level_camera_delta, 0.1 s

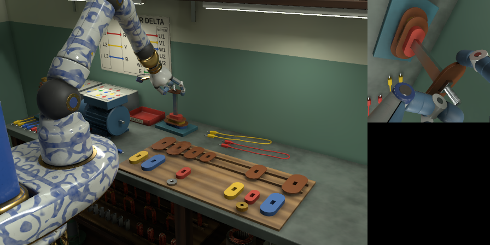R -67 529 1531, 36 84 40, 56 -54 63, 67, tips 0 29 102, 43 21 147, -43 21 147. Base. Camera 693, -1 39 92, 100 3 0

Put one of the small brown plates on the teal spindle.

R500530500500500500485t500500500i485497498m514497499 B500500500
